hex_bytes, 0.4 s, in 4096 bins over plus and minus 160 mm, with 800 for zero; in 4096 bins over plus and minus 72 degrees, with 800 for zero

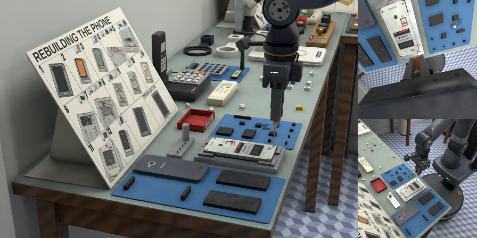R 197 439 1050, 0 100 0, 33 0 94, 13. Base. Camera 537, -1 39 92, 100 2 0

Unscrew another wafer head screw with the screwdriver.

80680881F7FD7FD38DFFF800800800
